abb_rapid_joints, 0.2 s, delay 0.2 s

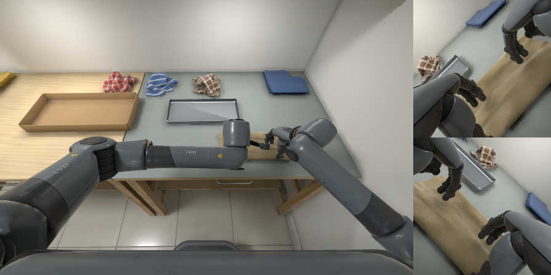R joints -3 49 -21 122 31 -66 28, 486 -264 44, -10 0 -99, 98 19 -10, 62, tips 17 7 124, 27 86 125, 6 86 125, -13 40 67. L joints 53 20 -79 98 24 -78 82, 488 -116 45, -11 0 -99, -98 19 11, 64, tips 17 -7 123, 27 -87 125, 6 -87 125, -13 -40 67. Torso joints 664. Base. Head 0 54. Camera 123 0 629, 58 0 -81, 0 -100 0
T_ROB_R: MoveAbsJ [-2.7,49.1,-21.0,121.7,30.9,-65.9,27.7], vmax, fine, tool0;
T_ROB_R: g_MoveTo 62.3;
T_ROB_R: Set_thumb [16.7,7.3,123.6];
T_ROB_R: Set_index [27.1,86.2,125.0];
T_ROB_R: Set_middle [5.6,86.1,124.8];
T_ROB_R: Set_ring [-13.1,40.4,66.7];
T_ROB_L: MoveAbsJ [52.8,20.0,-79.4,98.3,23.7,-78.0,82.2], vmax, fine, tool0;
T_ROB_L: g_MoveTo 63.5;
T_ROB_L: Set_thumb [16.5,-6.8,123.3];
T_ROB_L: Set_index [27.2,-86.7,124.7];
T_ROB_L: Set_middle [5.6,-86.9,124.6];
T_ROB_L: Set_ring [-13.1,-39.9,66.5];
Set_torso [664.1];
Set_base [0.0,0.0,0.0];
Set_head [0.0,54.4];

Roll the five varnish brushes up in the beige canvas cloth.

T_ROB_R: MoveAbsJ [-7.0,47.4,-21.4,121.5,23.5,-58.3,28.0], vmax, fine, tool0;
T_ROB_R: g_MoveTo 73.5;
T_ROB_R: Set_thumb [16.7,1.5,123.6];
T_ROB_R: Set_index [27.2,92.0,125.1];
T_ROB_R: Set_middle [5.6,91.9,124.8];
T_ROB_R: Set_ring [-13.2,39.8,67.2];
T_ROB_L: MoveAbsJ [52.0,20.3,-83.3,98.1,15.5,-76.3,86.6], vmax, fine, tool0;
T_ROB_L: g_MoveTo 73.6;
T_ROB_L: Set_thumb [16.5,-1.1,123.3];
T_ROB_L: Set_index [27.3,-91.5,124.8];
T_ROB_L: Set_middle [5.6,-91.7,124.6];
T_ROB_L: Set_ring [-13.1,-39.9,66.6];
Set_base [-0.1,0.0,0.0];
